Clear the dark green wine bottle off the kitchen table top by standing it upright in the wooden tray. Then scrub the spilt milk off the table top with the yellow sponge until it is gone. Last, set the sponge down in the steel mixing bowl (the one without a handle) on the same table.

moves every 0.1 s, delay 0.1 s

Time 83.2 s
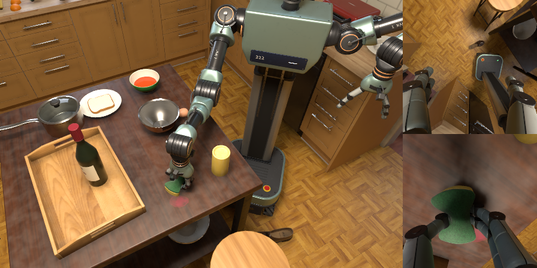C549 R483741397500600500589500455017t500464645i512498646m488498646e508691472 L645680437499600499404499529126t500575645i512426647m488426647e708607484

R486502510
hold
hold
hold
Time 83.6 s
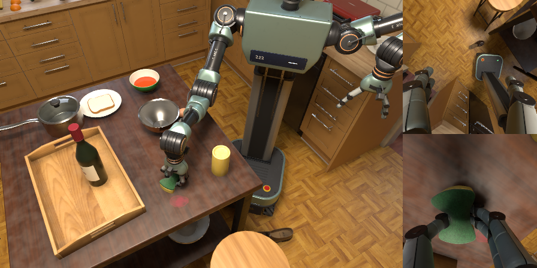C549 R479741399501600500589500455017t500464645i512498646m488498646e505693474 L645680437499600499404499529126t500575645i512426647m488426647e708607484

R498500503 L499497501
R498495503e499495500 L499493502e498492500
R498488503e499487500 L499486502e500488499
R499480502e499480500 L500480502e499480499
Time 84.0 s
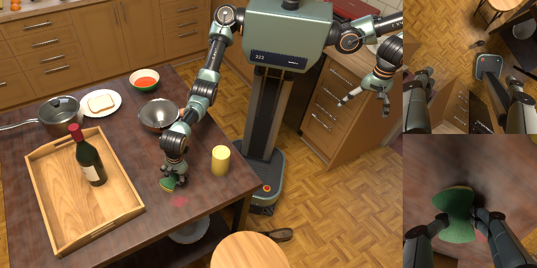C549 R479739400501600501589500455017t500464645i512498646m488498646e505692474 L645678437499600499404499529126t500575645i512426647m488426647e708606484

R500474502e500477499 L501475502e496472502
R500472502e500476498 L500473502e495469504
R500475501e500476498 L500475502e497473502
R500478501e500477499 L500478501e499477499
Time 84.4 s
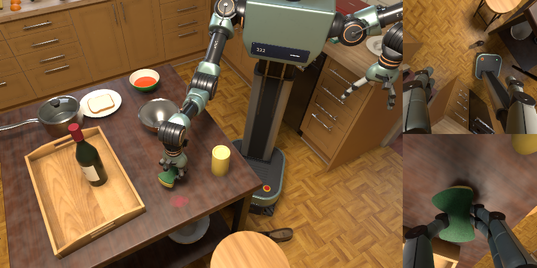C549 R479729400501600501589500455017t500464645i512498646m488498646e505684474 L645668437499600499404499529126t500575645i512426647m488426647e707596485

R500479501e500477499 L500479501e499478498
R500479501e500478499 L500479501e499478499
R500478501e500478499 L500479502e499478499
R500478502e500478499 L500479502e499478500
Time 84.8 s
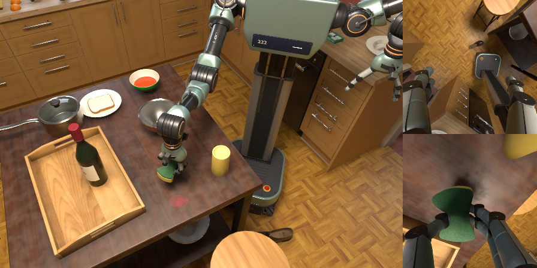C549 R479720400501600501589500455017t500464645i512498646m488498646e505675474 L645659437499600499404499529126t500575645i512426647m488426647e707586485

R500477502e500477499 L500478502e498476500
R500479502e500478499 L500479502e499478499
R500480501e500478499 L500480502e499479499
R500481501e500478499 L500480501e500480498
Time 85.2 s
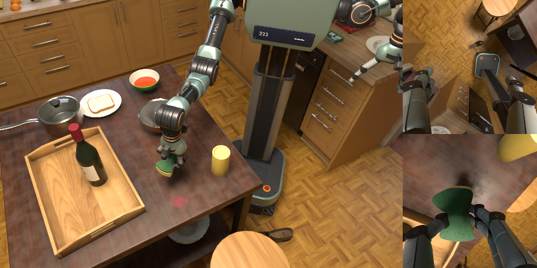C549 R479711400501600501589500455017t500464645i512498646m488498646e505666474 L645650437499600499404499529126t500575645i512426647m488426647e707578486

R500485501e500479500 L500485501e503485494
R500491502e500486500 L500492502e502492495
hold
hold
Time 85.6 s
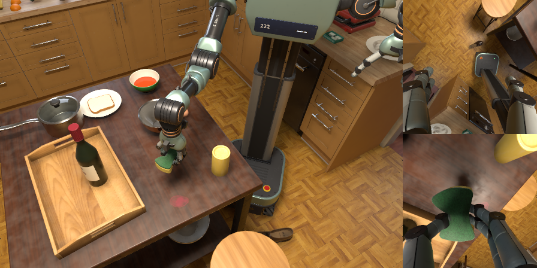C549 R479706400501600501589500455017t500464645i512498646m488498646e505658474 L644645437499600499404499529126t500575645i512426647m488426647e708572484

R499499501
hold
hold
R499498505499500500500
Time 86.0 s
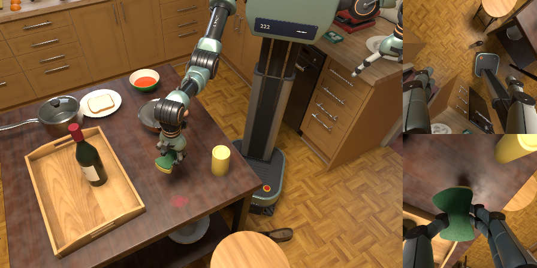C549 R479707400501600501589500455017t500464645i512498646m488498646e505658474 L644645437499600499404499529126t500575645i512426647m488426647e708572484

R497498509498501501500
R496498512497501502500
R496498513497501502500
R495498518496502502500
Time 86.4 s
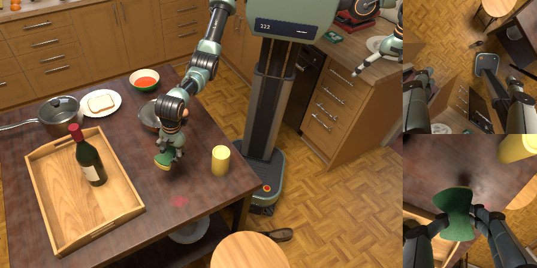C549 R478706403499600497589500454017t500464645i512498646m488498646e505662477 L644645437499600499404499529126t500575645i512426647m488426647e708572484

R493499526496503502500
R492499533496503502500
R493499534496502502500
R492500534496502503500
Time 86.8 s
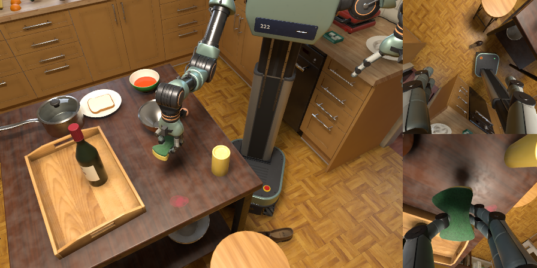C549 R475706413495600491587500451017t500464645i512498646m488498646e503672488 L644645437499600499404499529126t500575645i512426647m488426647e708572484

R492500533496503503500
R493500533496503502500
R493499533496503502500
R492499534496503503500
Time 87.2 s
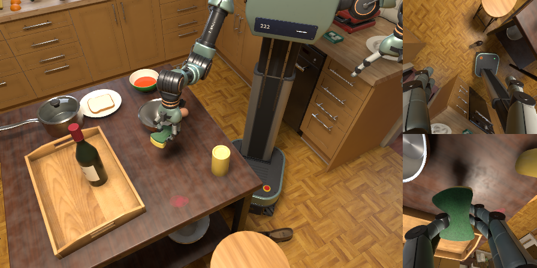C549 R472706427491599485585500447017t500464645i512498646m488498646e499680503 L644645437499600499404499529126t500575645i512426647m488426647e708572484

R491499534496503503500
R492501533498503501500
R494502530501503498500
R494503528504503496500 L501499501
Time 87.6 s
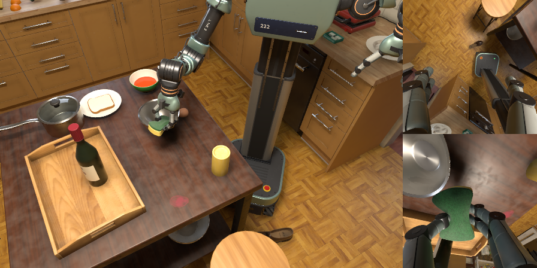C549 R468706441487597482582500443017t500464645i512498646m488498646e491683520 L644645438499600499404499529126t500575645i512426647m488426647e708572484

R493504527505503496500
R493504528505503496500
R494503529505503496500
R494503529505503496500
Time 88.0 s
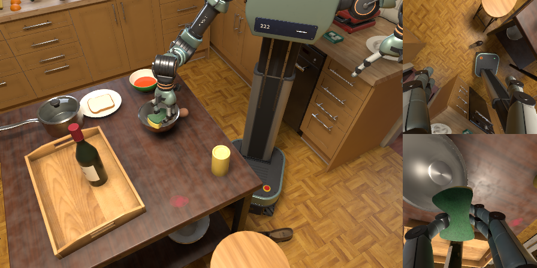C549 R465708452492599489580499440017t500464645i512498646m488498646e482679531 L645645437499600499404499529126t500575645i512426647m488426647e708572484

R494504529504503497500
R493504528504504497500
R493504528504504496500
R494505523504503497500
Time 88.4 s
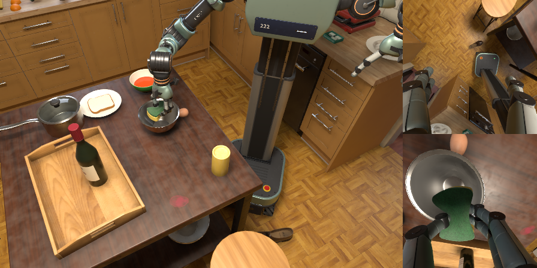C549 R463710464496600495576500435017t500464645i512498646m488498646e473672542 L645645438499600499404499529126t500575645i512426647m488426647e708572484

R497507515503501498500
R498508509
R499508507501501499500
R499509508501501499500
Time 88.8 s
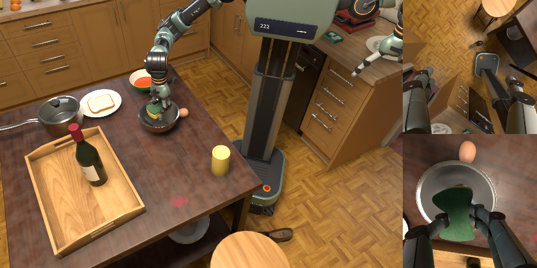C549 R461714470499600499575500434017t500464645i512498646m488498646e468666549 L644645437499600499404499529126t500575645i512426647m488426647e708572484

R499509508501501499500
R499507506
hold
hold
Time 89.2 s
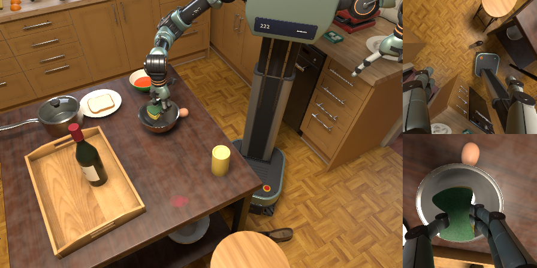C549 R461717473500600500574500433017t500464645i512498646m488498646e468665551 L645645437499600499404499529126t500575645i512426647m488426647e708572484

hold
hold
hold
R501499501
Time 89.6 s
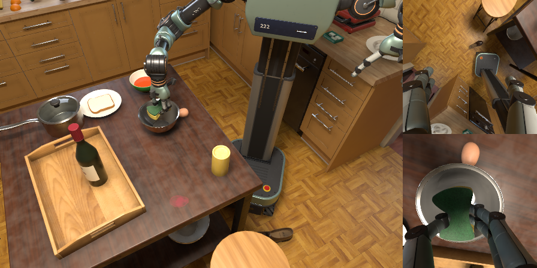C549 R461717473500600500574500433017t500464645i512498646m488498646e468666551 L645645437499600499404499529126t500575645i512426647m488426647e708572484

R502499500
hold
hold
R500500501
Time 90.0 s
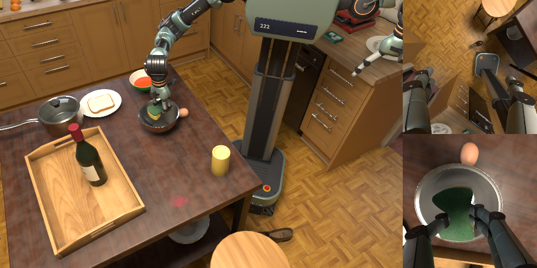C549 R461717472500600500574500433017t500464645i512498646m488498646e469666551 L645645437499600499404499529126t500575645i512426647m488426647e708572484

R500506501
R499513501
R500517500
R500517499
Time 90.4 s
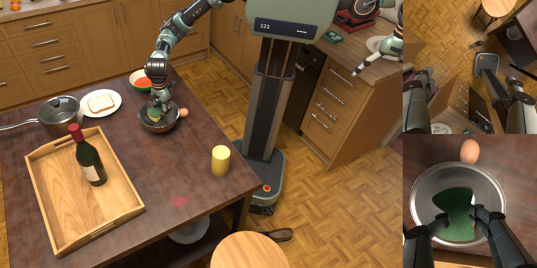C549 R461721472500600500574500433017t500464645i512498646m488498646e470668551 L645645437499600499404499529126t500575645i512426647m488426647e708572484

R500517499
R500516500
R500516500
R500516500
